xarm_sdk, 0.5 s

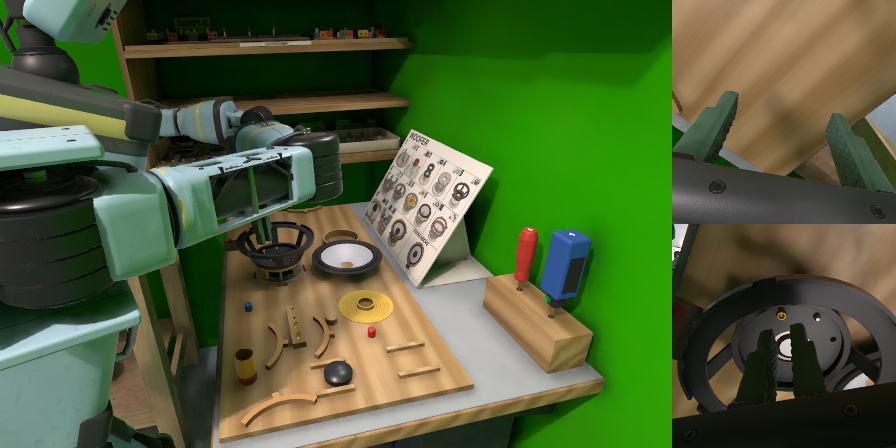R 405 122 95, 4 -10 -99, 92 38 0, 12. L 504 307 119, 0 0 -100, -99 -14 0, 72. Base. Camera 72 -657 505, 52 75 -42, 81 -58 -3
right.set_servo_cartesian([405.1, 122.1, 95.4, -180.0, 6.4, 112.6])
right.set_gripper_position(95)
left.set_servo_cartesian([503.5, 306.8, 119.0, -179.8, -0.1, -82.1])
left.set_gripper_position(555)
base.move(0.0, 0.0, 0.0)

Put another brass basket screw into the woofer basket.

right.set_servo_cartesian([387.2, 52.4, 145.6, -180.6, 4.8, 104.4])
right.set_gripper_position(157)
left.set_servo_cartesian([503.4, 306.7, 119.0, -179.8, -0.1, -82.1])
